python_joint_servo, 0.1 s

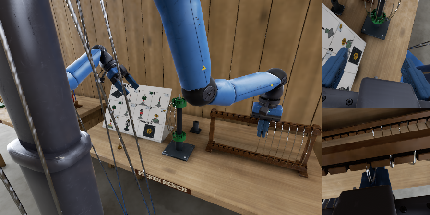R joints 42 10 85 0 -95 -39, 389 -496 921, 0 0 -100, -6 -100 0, 5. L joints 4 -14 124 44 -104 -75, 353 83 1057, 6 -67 -74, -100 -9 0, 94. Torso joints 841. Base. Camera -331 -381 1309, 84 38 -40, 40 -92 -3
right.servo_j([0.738, 0.171, 1.484, 0.003, -1.658, -0.679])
right.gripper.move(0.005)
left.servo_j([0.063, -0.238, 2.173, 0.764, -1.820, -1.302])
left.gripper.move(0.094)
torso.move(0.841)
base.move(0.000, 0.000, 0.000)

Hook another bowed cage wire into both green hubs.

right.servo_j([0.756, 0.143, 1.540, 0.003, -1.685, -0.701])
right.gripper.move(0.000)
left.servo_j([0.064, -0.239, 2.174, 0.764, -1.820, -1.302])
